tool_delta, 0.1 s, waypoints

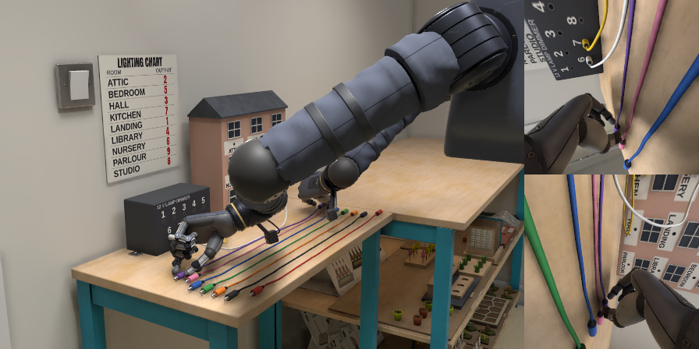R 151 404 1499, 30 57 76, -93 0 37, 6, tips 15 32 125, 16 62 126, 6 43 74, -10 40 66, -21 39 60. L -157 405 1023, -44 57 -69, 84 0 -54, 6, tips 15 -32 124, 16 -62 125, 7 -44 74, -10 -41 66, -21 -39 59. Base. Camera 1199, 0 21 98, 100 1 0

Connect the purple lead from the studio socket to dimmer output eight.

R502502501499501499499t499500500i499499500m500500500r500500499l500500500 L502498501501500501499t500500500i500500500m500500500r500500500l500500500 B500500500
